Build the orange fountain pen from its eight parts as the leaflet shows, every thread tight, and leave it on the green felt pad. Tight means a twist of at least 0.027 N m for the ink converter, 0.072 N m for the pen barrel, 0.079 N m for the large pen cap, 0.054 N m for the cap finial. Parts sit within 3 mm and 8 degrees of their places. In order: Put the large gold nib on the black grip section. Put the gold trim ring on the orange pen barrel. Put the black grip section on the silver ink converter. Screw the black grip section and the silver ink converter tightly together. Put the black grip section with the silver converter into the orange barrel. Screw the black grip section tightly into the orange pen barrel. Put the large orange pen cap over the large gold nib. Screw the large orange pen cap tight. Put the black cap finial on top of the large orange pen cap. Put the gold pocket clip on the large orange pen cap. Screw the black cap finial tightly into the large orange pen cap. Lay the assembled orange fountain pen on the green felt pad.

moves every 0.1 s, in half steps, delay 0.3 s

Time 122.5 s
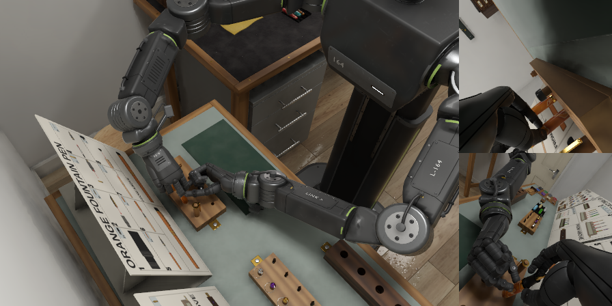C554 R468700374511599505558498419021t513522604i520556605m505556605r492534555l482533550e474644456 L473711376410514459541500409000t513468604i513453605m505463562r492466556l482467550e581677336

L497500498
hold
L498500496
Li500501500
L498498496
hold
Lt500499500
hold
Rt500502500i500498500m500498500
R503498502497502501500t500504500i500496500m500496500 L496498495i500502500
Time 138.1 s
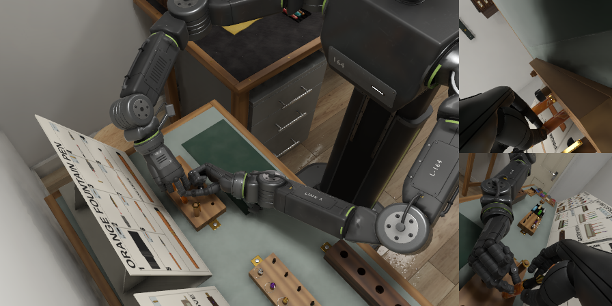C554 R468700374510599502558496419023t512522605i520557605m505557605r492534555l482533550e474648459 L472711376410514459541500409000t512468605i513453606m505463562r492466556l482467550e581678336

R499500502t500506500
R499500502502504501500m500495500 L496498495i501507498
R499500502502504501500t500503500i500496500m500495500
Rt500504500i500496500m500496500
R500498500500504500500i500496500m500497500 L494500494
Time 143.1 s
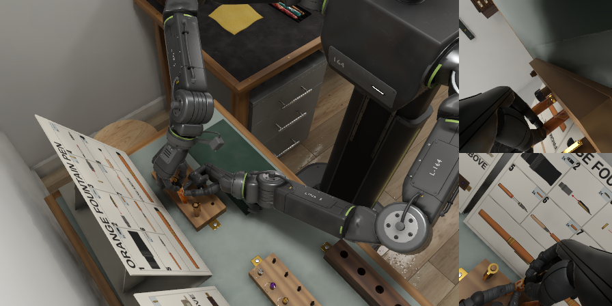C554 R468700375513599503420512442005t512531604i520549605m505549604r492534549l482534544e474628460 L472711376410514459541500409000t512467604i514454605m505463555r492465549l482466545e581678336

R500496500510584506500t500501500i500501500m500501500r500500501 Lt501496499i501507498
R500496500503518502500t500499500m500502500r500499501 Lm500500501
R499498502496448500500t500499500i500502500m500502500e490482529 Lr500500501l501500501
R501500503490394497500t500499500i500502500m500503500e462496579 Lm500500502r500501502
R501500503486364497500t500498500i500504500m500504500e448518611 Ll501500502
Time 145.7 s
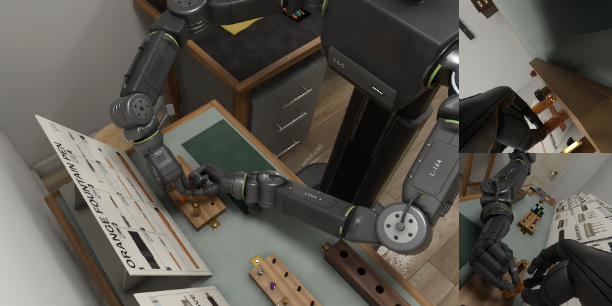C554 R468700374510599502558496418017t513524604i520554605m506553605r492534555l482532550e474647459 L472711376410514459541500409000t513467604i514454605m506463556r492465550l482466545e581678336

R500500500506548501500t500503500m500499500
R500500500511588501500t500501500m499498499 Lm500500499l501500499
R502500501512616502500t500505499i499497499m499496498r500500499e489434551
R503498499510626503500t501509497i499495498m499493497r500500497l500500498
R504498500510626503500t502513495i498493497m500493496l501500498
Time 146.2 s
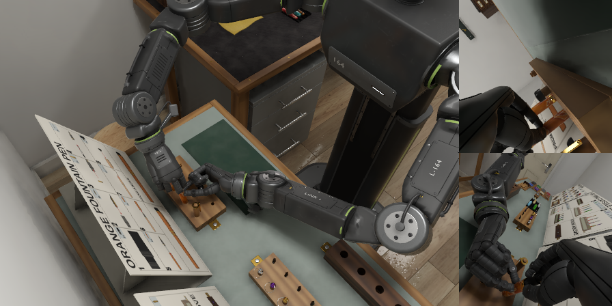C554 R468700374510599503546499411009t513528604i520548605m506550606r492534555l482532550e474646460 L472711376410514459541500409000t513467604i514454605m506463556r492465550l482466545e581678336

R504498498508626502500m500493497e502442492
R504498498510628503500r500500498l501501498
R502498497511636504500t501510496r500500498 Lr499500499l500499500
R501498498513642505500r500500498l500500498e515484426
R501498498513646505500r500500498l500500498e524476401
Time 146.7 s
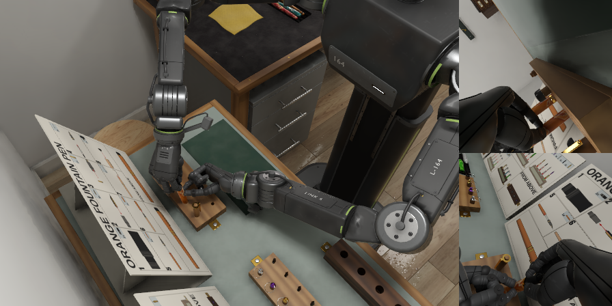C554 R468701375511599504466508406005t513530603i520548605m505548605r492534552l483532548e473633466 L472711376410514459541500409000t513466604i514454605m506463555r492465550l482466545e581677336

R503498499515648506500e541454376
R503498499517648507500r500501498l500501498e561436357
R503498499517630507500t501506499i499496499m500497499r500500499l500500499e567438366
R503496499512592507500t500501500i500499500m500499500r500500501l500500501
R502496501505532503500t500499500i500501500m500501500
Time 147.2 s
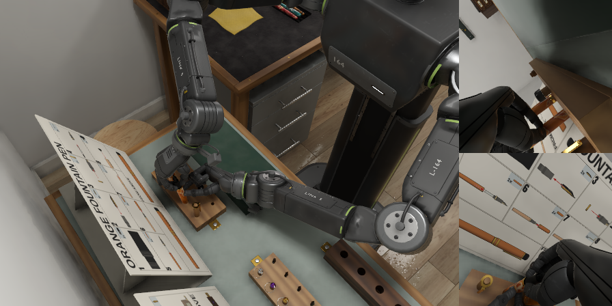C554 R468701374513599502404513473005t513530603i519548605m505548605r492534549l483533545e476628453 L472711376410514459541500409000t513466603i514454605m506463555r491465549l482465544e581678336

R502496501497462501500t500499500i500502500m500502500e496480519
R501498503492404498500t500498500i500502500m500502500e469492570 Lt500497499
R501498503488370498500t500498500i500503500m500503500 Lm500500499
R502498501484356496500t500495500i500506500m500506500r500500502l500500501
R502498501484350496500r500500503l500499503e456536618
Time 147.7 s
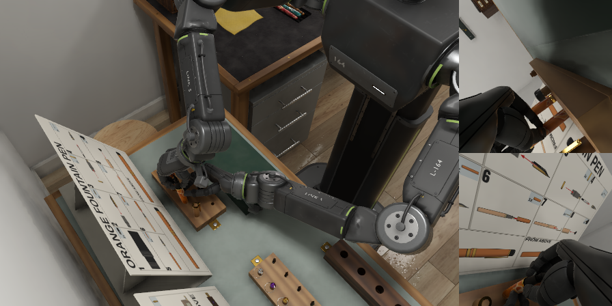C554 R468700374511599502401511508010t513528604i520550605m505550605r492534550l482533545e483620438 L472711376410514459541501409000t513466603i514454605m506463555r491465549l482465544e581677336

R502500501483352497500m500504500r500500503
R499500502483360497500t500498501r499501503l500500503
R497498501481366496500r500500502
R497496498481370496500r500500502e484596548
R495496497481372496500t500502500i500499500m500499500l500500501e490622529
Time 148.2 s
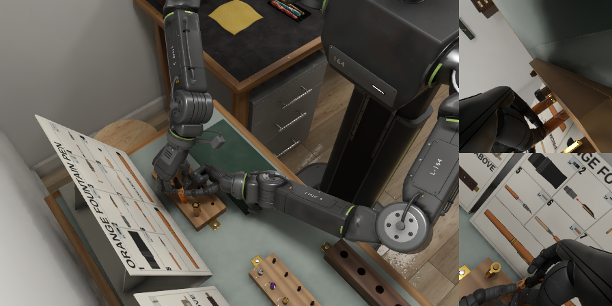C554 R469701374511599505437511423020t513523604i520556605m505556605r492534553l482532548e475622457 L472711376410514459541500409000t513466603i514454605m506463554r491465549l482465544e581677336

R494498499480366495500t500506500i500495500m500495500
R497498501481360494500
R500496500482386492500t500505500i500495500m500495500
R505498499488428493500t500505500i500495500m500495500
R505498499493470496500t500504499i500498499m500498499 L497498494
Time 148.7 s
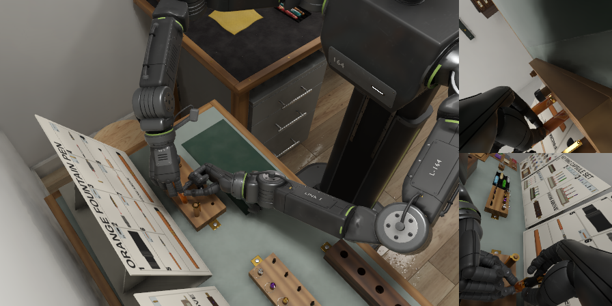C554 R468701375509599505519504402016t512525605i520554606m505554605r492534555l482533550e473639465 L472711376410514459541500409000t513466603i514454605m506463554r491465549l482465544e581678336

R503500499498494499500t501509497i499496498m500497498r500500498l500500498
R502500501504532500500t502514494i499495497m500495497e495484520
R500500500508576502500i499494498r500500497l501500498
R502498501512610502500t502513495m500494498l501501498
R503498499511626504500r500500498e492422542
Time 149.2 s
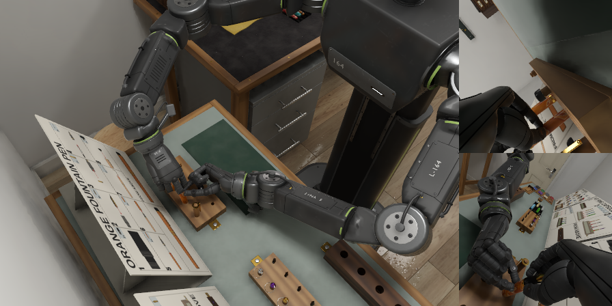C554 R468700374510599503555497417007t512530604i520549605m505550604r492534554l482533549e474648459 L472711376410514459541500409000t513466603i514454605m506463554r491465549l482465544e581678336

R504498500510628503500t501512496i499493498r500500498l500500498
R505498499508626502500r500500498l500500498 Lm500500501
R505498499509628500500 L495498493
R504498498511634501500m499494497r500500498l500500498
R501500498511640504500
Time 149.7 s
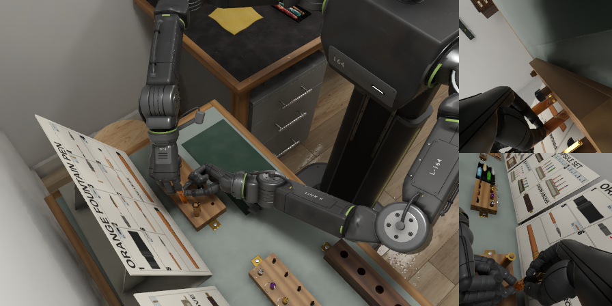C554 R468701375509599505487506401006t513531604i520549605m506549605r492534551l483533546e473637467 L472711376410514459541500409000t513466603i514454605m506463554r491465549l482465544e581677336

R499500497515646506500e519490410
R499500497515648506500r499501498l500501499e533472385
R501500498517648507500e553448362
R501500498517640507500t502508497i499496498m500496498r500500499e567438358
R500498500515604506500t500502500i500499500m500499500r501499501l500499500
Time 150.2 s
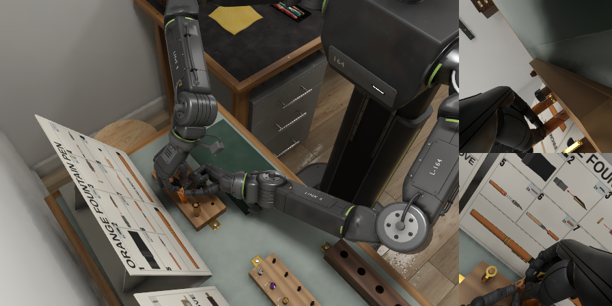C554 R468701375512599503414512450005t512531604i520549605m505549604r492534549l482533544e474630459 L472711376410514459541500409000t513466603i514454605m506463555r491465549l482465544e581677336

R500498500509554505500t500499500i500501500m500501500e538468437
R500498500499482502500t500499500i500502500m500502500e509470496
R499498502492420498500t500499500i500503500m500503500
R502500501488378498500t500499499i500503500m500503500e455506599
R501498503486358497500t501495499i500505500m500505500r500500501l500500501
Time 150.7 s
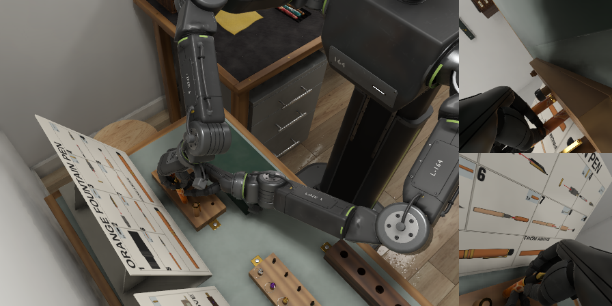C554 R468701374511599502402510519008t512529604i521549605m505550605r492533549l482533544e483621437 L472711376410514459541501409000t513466603i514454605m506463555r491465549l482465544e581677336

R502500501484352496500t501494500r499500503l500500504
R502496501483350497500i499504501m500503501
R502498501483356497500r499501504e473544588
R500498500481364496500r500501503
R496496500481372496500r500501503l500500501e483582555
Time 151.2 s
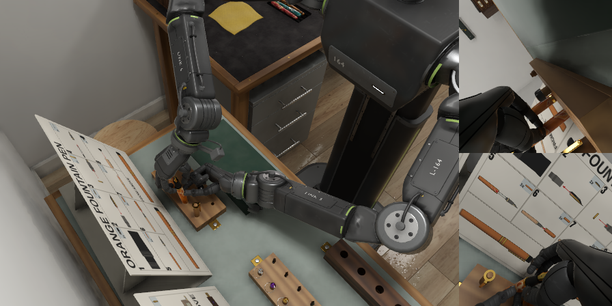C554 R468701374512599504419512442019t513524604i521555605m505555604r492533550l482533546e477621452 L472711376410514459541500409000t513466603i514454605m506463555r491465549l482465544e581677336

R494496499481374496500r500500502l500500501
R496496500481372496500l500500501
R498498499481364494500l500500501
R501498498481372494500
R504498498485408494500l501500501
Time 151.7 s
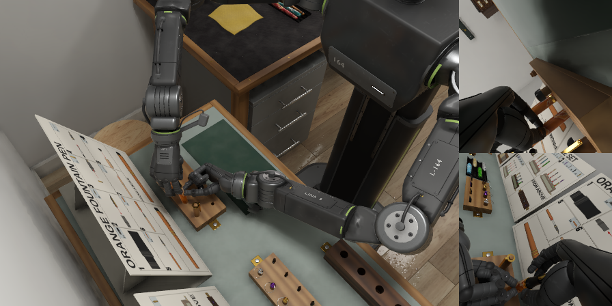C554 R468701375510599505495506400022t513522604i520557606m505556605r492534555l482533548e473632465 L472711376410514459541500409000t513466603i514454605m506463555r491465549l482465544e581678336

hold
hold
R502500501498494499500
hold
hold
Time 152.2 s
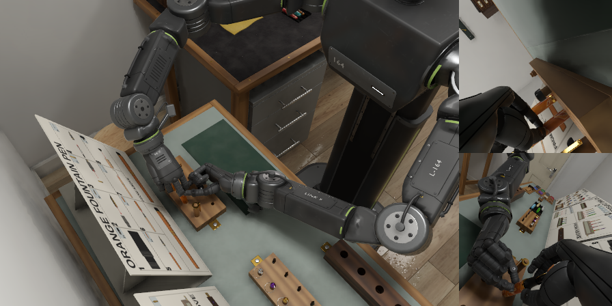C554 R468700374510599503557496418022t513522604i520557606m505556605r492534555l482533549e474646459 L472711376410514459541500409000t513466603i514454605m506463555r491465549l482465544e581678336

hold
R500500500500502500500t500504501i500494500m500495500
R500500500501504498500
Rt500504500i500493499m500495499
R501500498500504500500t500506500i500495500m500495500
R501500498500504500500t500504499i500498499m500499499
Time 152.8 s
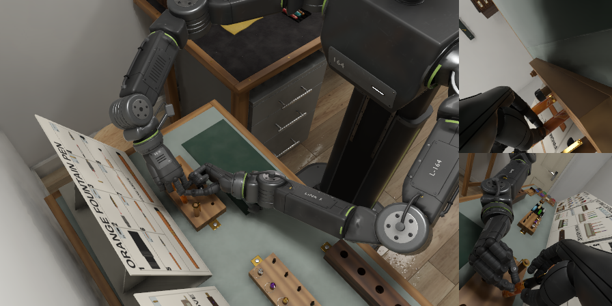C554 R468700374510599502558496419018t513523605i520554606m505554606r492534555l482533549e474646458 L472711376410514459541500409000t513466603i514454605m506463555r491465549l482465544e581678336

R501500498502512501500t500508498i500496499m500497499r500500499
R500500500506546501500t501512496i499495498m500495498r500500497l500500498
R500500500511588501500t501512496i499495498m500495498e489454551
R502498501512616502500t501512496i499494498m500495498
R503498499512626502500t501513495i499493497m500495497r500500498l500500498
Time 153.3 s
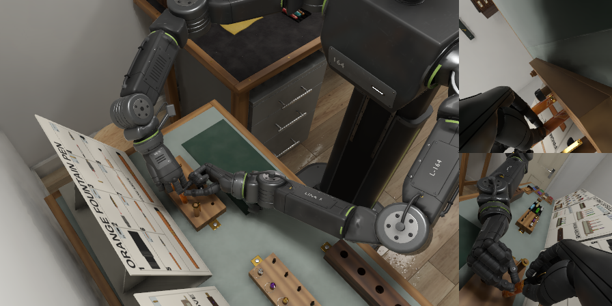C554 R468701374511599502554496416008t513529604i520548605m505549605r492534555l482533549e474646459 L472711376410514459541500409000t513466603i514454605m506463555r491465549l482465544e581678336

R503498499511626501500m500495498r500500498
R504498498511626501500r500500498l501500498e505434487
R504498498511630501500r500500498l500501498
R503498499511636504500
R501498498513642505500t503512496i498493498m500493497r500501498l500500498
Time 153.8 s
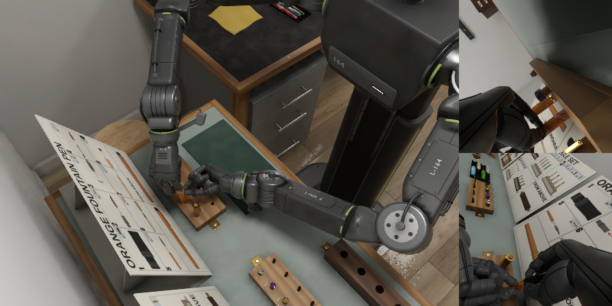C554 R468701375511599504482506402005t512530604i520547605m505548604r492534551l482533546e473634466 L472711376410514459541500409000t513466603i514454605m506463555r491465549l482465544e581678336

R501498498515646506500e523482403
R501500498517648507500r500501498l500501499e538472381 L497498494
R501500498519648506500e557452360
R501498498517630507500t501507498i499496499m499496499l500501500e565452369
R503498499513592505500t500501500i500500499m500501500r500500501l500499500 L494500494
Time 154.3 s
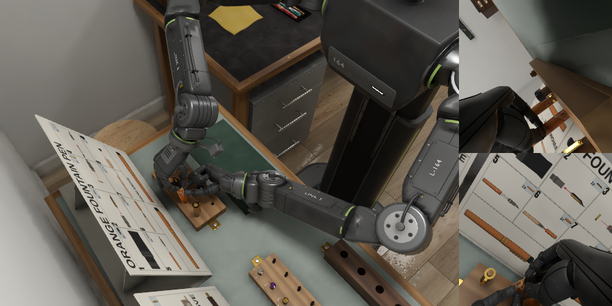C554 R468701374513599502412513455005t513531604i520548605m506549605r492535548l482534544e475628457 L472711376410514459541500409000t513466603i514454605m506463555r491465549l482465544e581678336

R503498499505532503500t500500499i500501500m500502500 L494500494
R500498500497462501500t500499500i500502500m501503500e495482518
R499500502490404497500t500498500i500503500m500502500e468492569
R501498503486370497500t500498500i500503500m500503500
R502498501484356496500t500494500i500507500m500505500r500500502l501499502
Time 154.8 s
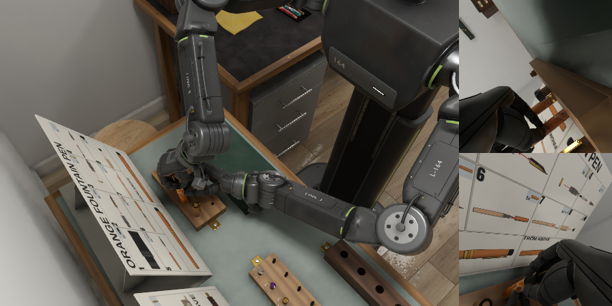C554 R468701374512599502402511517008t512529604i521549605m505550605r492535548l482534543e484621437 L472711376410514459541501409000t513465603i514454605m506463555r491465549l482465544e581678336

R503498502481350496500r500499504l501499504e459534617
R503498502481352496500r500499503
R501498503481360496500
R498498499480368498500r500500502l500500501
R496496495480372498500l500500501e481606549
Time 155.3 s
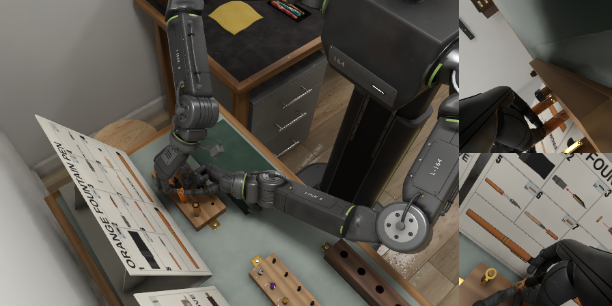C554 R468701374512599504423512437020t512523604i520555605m506555605r492534551l482533546e477620453 L472711376410514459541500409000t513466603i514454605m506463555r491465549l482465544e581678336

R496498495480372498500t500501500r500500503l500500503
R496498500481366496500t500504500i499496500m500496500
R496500502481360494500
R502498501482386492500t500504500i500496500
Rt500503500i500496500m500496500
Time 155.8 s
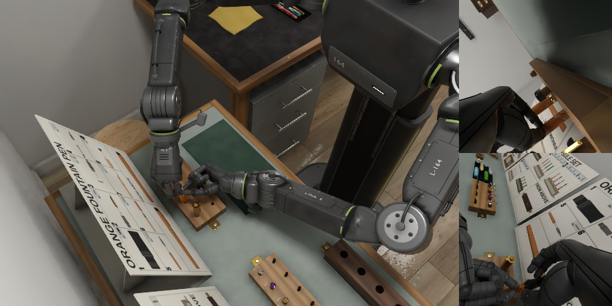C554 R468701374510599505501505400021t512522604i520556605m506556605r492534554l482533549e473634465 L472711376410514459541500409000t513466603i514454605m506463555r491465549l482465544e581678336

Rt500503500i500496500m500496500
R502498501498494499500t500503500i500496500m500496500
R500500500503532502500i500500499m499500500
R500500500510576503500t501508498i499499499m499499499r500500498l500500498
R500500500512610502500t502512496i499497499m499496498e487442555
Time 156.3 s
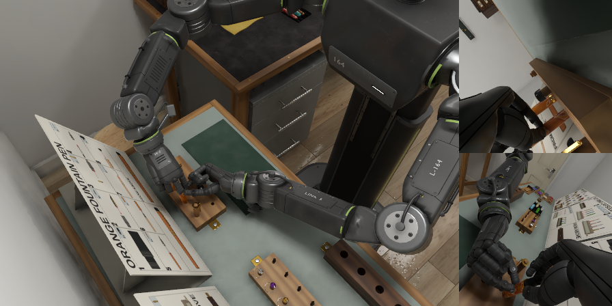C554 R468701374511599502556496417011t512527604i520550605m506550605r492534555l482533550e474647459 L472711376410514459541500409000t512466603i514454605m506463555r491465549l482465544e581678336

R502498501512628502500t502512496i499496499m500496498r500500497l501500498
R503498499511632501500i499495498m500496498l501500498
R504498498511630501500t501511496i499492498m500495498r500500498e502430497 L497498494
R504498498511630501500r500500498l500500498
R504498498511634504500i499493498r500500498l500500498 L495498493
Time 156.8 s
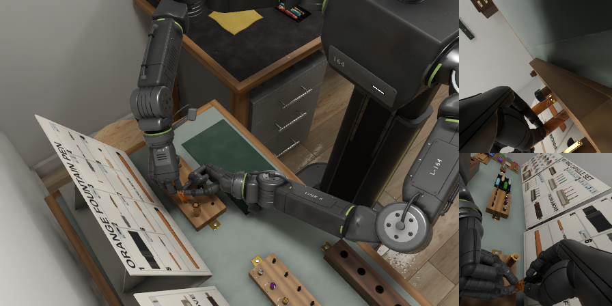C554 R467701375510599505503504400006t513530604i520549605m505549604r492534553l483533548e473640466 L472711376410514459541500409000t512466603i514454605m506463555r491465549l482465544e581678336

R501498498513642505500m500494498r500500498
R501498498515646506500e520486408
R502498497515648506500r500500498l500501498e535466382
R501500498518648505500e554442360
R501500498518636505500t502507498i499496498m500496498l500500499e566436360 L497498494
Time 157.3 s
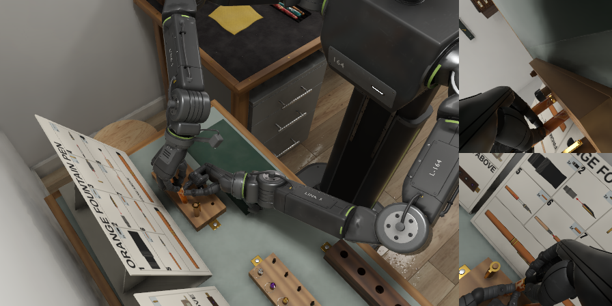C554 R468701375513599503425512435005t511531603i520548605m505549605r492534550l483533545e473631462 L472711376410514459541500409000t513466603i514454605m506463555r491465549l482465544e581678336

R500498500515600506500t501502500i500499500m500499500r500500501l500499501e560450391
R500498500507546504500t500499500i500501500m500501500 L494498494
R500498500499474502500i500502500m500502500e505474503
R501500503491416500500t500499499i500503500m500503500
R501500503488376498500t500498499i500503500m500503500e454510601
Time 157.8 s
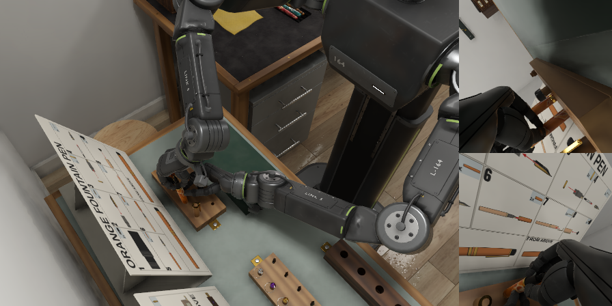C554 R468701374512599502402512516007t511529604i520548605m505548605r492534549l482533544e482622439 L472711376410514459541501409000t513465603i514454605m506463555r491465549l482465544e581678336

R501500503484358496500t501495500i500506500m500506500r500500501l500500501
R502500501484352496500t501494501r500500503l500500502
R502498501481352496500t501496501r500500503l500500502
R502498501481358496500t501498501i500502501m500502501r500500503e474546586
R499498502480366498500r500501503l500500501
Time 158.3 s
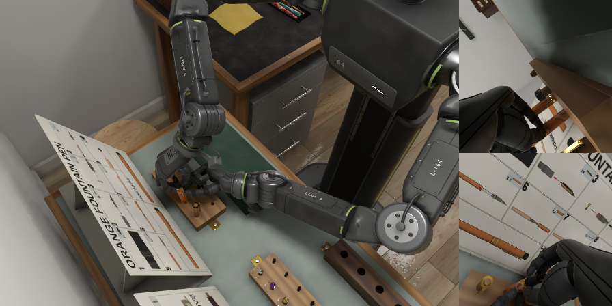C554 R468701374512599504410513458016t511525603i520553605m505554605r492534550l482533545e479620448 L472711376410514459541500409000t513466603i514454605m506463555r491465549l482465544e581678336

R497496498480372498500r500500502l500500501e483586550
R494496499480374498500r500500502l500500503
R496498500481372496500
R497500501481364494500
R501498498482376492500
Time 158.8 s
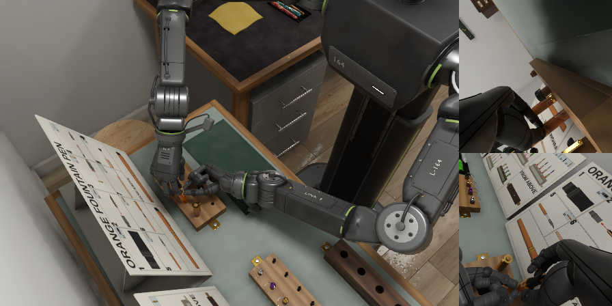C554 R468701374511599505481507402022t512522605i520557606m505557606r492534555l482533548e473629464 L472711376410514459541500409000t513466603i514454605m506463555r491465549l482465544e581678336

R504498498485412494500
hold
hold
hold
hold
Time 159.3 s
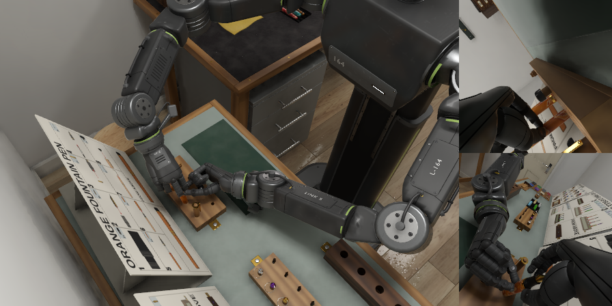C554 R468701374510599503554497416022t512522605i520556606m505557606r492534555l482533550e474646460 L472711376410514459541500409000t513466603i514454605m506463555r491465549l482465544e581677336

hold
R503500499500502500500t500505500i500494500m500494500
hold
R500500500500504500500t500505500i500493500m500494500
R500498500t500505500i500495500m500495500 Lt501497499
R500498500503506499500t500502499i500498499m500499499
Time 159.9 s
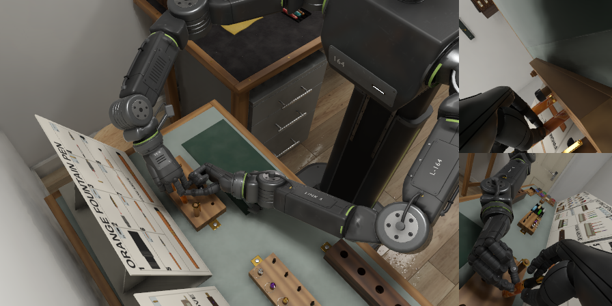C554 R468701374510599502558496419018t512524605i520554606m505554606r492534555l482533550e474647458 L472711376410514459541500409000t513466603i514454605m506463555r491465549l482465544e581678336

R500498500503512499500t501507498i499497498m500497498r499500499l500500499
R500500500506548501500t501512496i499495498m500496497r500500497l501500498
R500500500510588503500t501514495i499494498m500495497e487456550
R503498499511616504500i499493498m499494498l501500498
R503498499512626502500r500500498l501500498 Lr500500501
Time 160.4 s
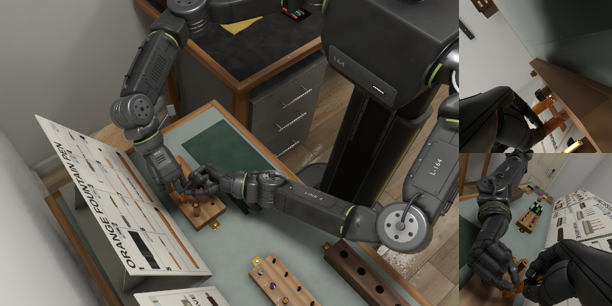C554 R468701374511599503554496416008t513528604i520548605m505549605r492534555l482533550e474647459 L472711376410514459541500409000t513466603i514454605m506463555r491465549l482465544e581678336

R503498499511626501500r500500498 Lt501496499
R503500499511626501500t502512496r500500498l500500498e504436489 Ll500501501
R503500499511630501500r500500498l500500498 Lm500500501
R501500498511636504500
R501498498513642505500r499500498l500501498e515484426
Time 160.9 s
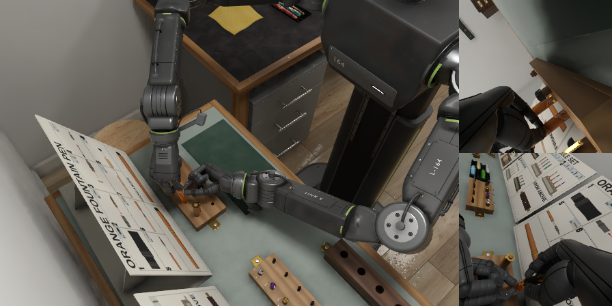C554 R468701375510599505482506402005t512530604i520547605m504548604r492534551l483533547e473635466 L472711376410514459541500409000t513466603i514454605m506463555r491465550l482465545e581678336

R501498498515646506500e524480401 Lt501497499
R502500497515648506500e540462378 L497500494m500500499
R503500499518648505500t503511496i498493497m500494497r500501499l500501499e560444359 Lr500500499l500499499
R503498499517630507500t502506498i499496498m500497498e568444368 L495500493
R500498500513592505500t500501500i500499500m500500501r500500501l500500501
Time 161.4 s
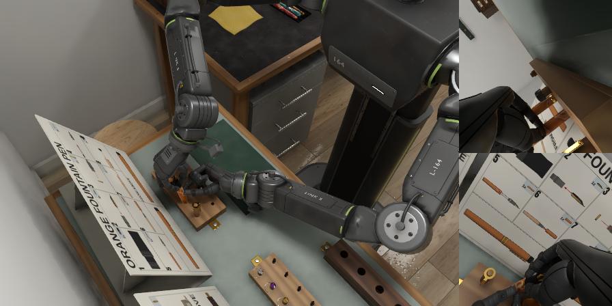C554 R468701374513599503412513455005t512531603i520547605m504548605r492533549l482534544e475628457 L472711376410514459541500409000t513465603i514454605m506463556r491465550l482466545e581678336

R500498500505532503500t500499500i500501500m500501500r500499501l500499501
R500498500497462501500t500499500i500502500m500502500e496480519 L494498494
R502500501490406497500t500499500i500503500m500503500e469492570
R502500501486370497500t500498500i500503500m500503500e452510604
R503500502484356496500t501494500i500507500m500505500r500500501l501500501e446536623
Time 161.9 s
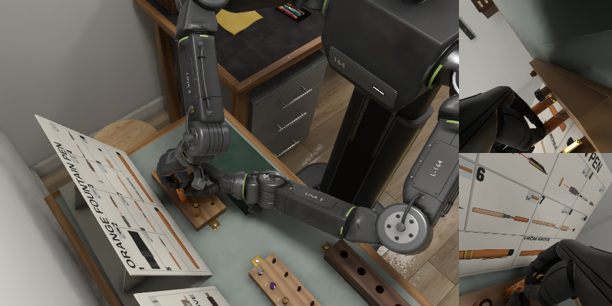C554 R468701374512599502402511517008t511528604i521548605m504549605r492533549l482534544e484620437 L472711376410514459541501409000t513465603i514454605m506463555r491465549l482465544e581678336

R501498503483350497500t501494500m501505500r500500502l501499502
R501498503481354496500t501496500r500501504l500500504
R501498503481362496500i499502500
R500498500480370498500r500500502
R498496496480374498500r500500502l500500501e486588545
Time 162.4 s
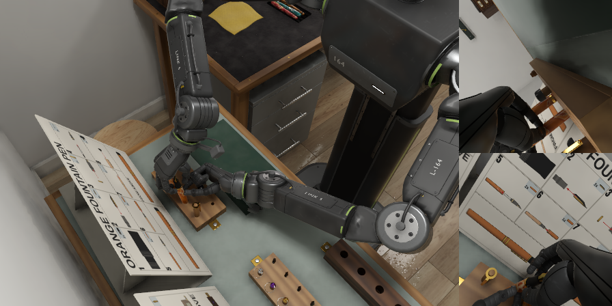C554 R468701374512599504423512437020t512523604i521555605m505555605r492533551l482533546e476622454 L472711376410514459541500409000t513465603i514454605m506463555r491465549l482465544e581678336

R495496497480374498500i500501500r500500502l500500502e491622527
R494498499481368496500t500504500i500496500m500496500r500500502
R496498502481360494500i500496500
R499500502482382492500m500496500
Rt500503500i500496500m500496500
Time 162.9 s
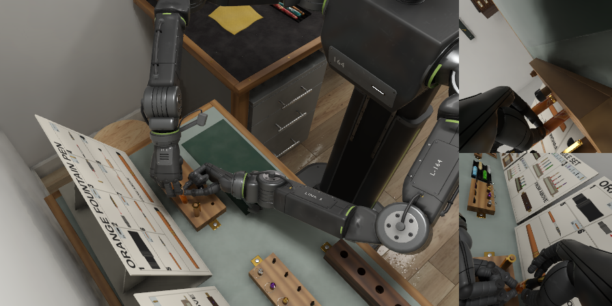C554 R468701374510599505500505400022t512522604i520556605m505556605r492534555l482533549e473634465 L472711376410514459541500409000t513465603i514454605m506463555r491465549l482465544e581678336

Ri500496500m500496500
R503498499498492499500t500503500m500496500
R502500501503528502500i500497500e495484518
R502500501510572503500i500499500m500499500
R502500501512608502500t501507498i499498499m500498498r500500498l500500498 L497498494
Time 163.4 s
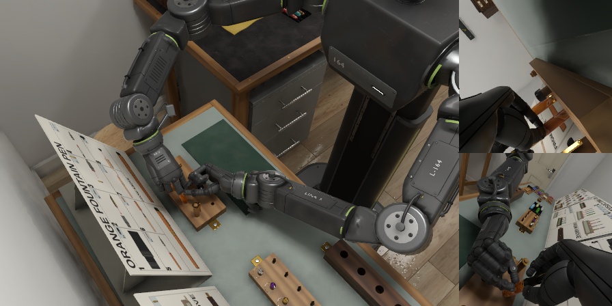C554 R468701374511599502556496417011t512527604i520550605m505550605r492534555l482533550e474648459 L472711376410514459541500409000t513465603i514454605m506463555r491465549l482465544e581678336

R503500499512624502500m500497498l501500498e491422543 Le497500501
R503498499511628501500t501508497i499497498m500496497r500500497
R504498500510626503500t501509497i499496498m499495498l501500498e501428498 L495498493
R504498498510628503500t502510497i499495499m499494498r500500498
R504498498511634504500t502510497i499495499r500500498l500500498
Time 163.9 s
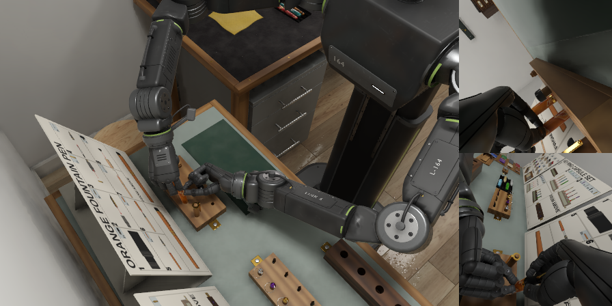C554 R467701375510599505505504400008t512529604i519549605m506549605r492534554l482533549e473641466 L472711376410514459541500409000t513465603i514454605m506463555r491465549l482465544e581678336

R502496497511640504500i499494498m500492497r500500498l500500498
R499498497513644505500r500500498e518484411
R502498497515646506500t502508497r500500498l500500498e532466387
R501498498518648505500t502509497r500500498e552442364
R503498499518642505500t501507498i500496499m500495498e568434357
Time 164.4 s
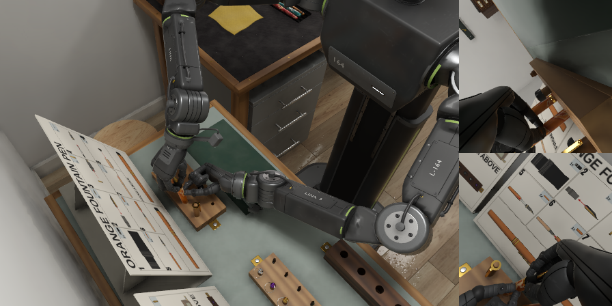C554 R468701375513599504427512433006t512531603i519549605m505550605r492533551l482533546e473631462 L472711376410514459541500409000t513465603i514454605m506463555r491465549l482465544e581678336

R503496499515608506500t500503499i500499499m500498499r500500501l500500501
R503496499509560505500t500499500i500501500m500501500e540470433 Lt500497499l501500501
R500496500501488503500t500499500i499502500m500502500 Lm500500501r500500501
R499494502491426500500t500498500i499502500m500502500
R499494502488382498500t501498500i500502500m500503500e457500595
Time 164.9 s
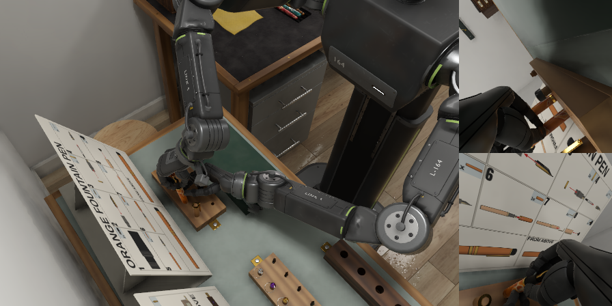C554 R468701374512599502402512515007t512529604i520549604m505549605r492533549l482533545e482622440 L472711376410514459541500409000t513465603i514454605m506463555r491465549l482465544e581678336

R499492502484362496500t501496500i500504500m500504500
R502492501484354496500
R502492501483352497500m500503500r500500501l500500501
R502492501483356497500t500498500i500502500m500502500r500500503l500500502e473540593
R500492500480364498500t500498501i501502501m500502500l500500503
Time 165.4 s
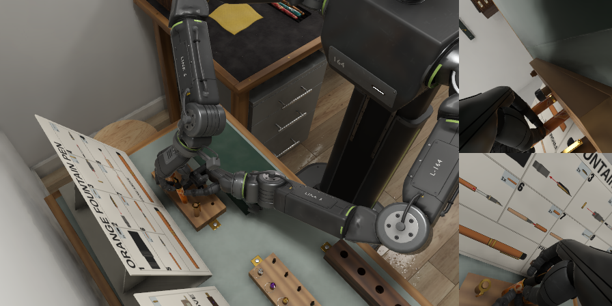C554 R468700374512599503408512462015t512526604i519553605m505554605r492533550l482533546e479620447 L472711376410514459541500409000t513465603i514454605m506463556r491465550l482465545e581678336

R498492499480370498500r500501503
R495490497480374498500r500500503e485604538
R497492498481386496500l500500502
R498494499484418496500
hold
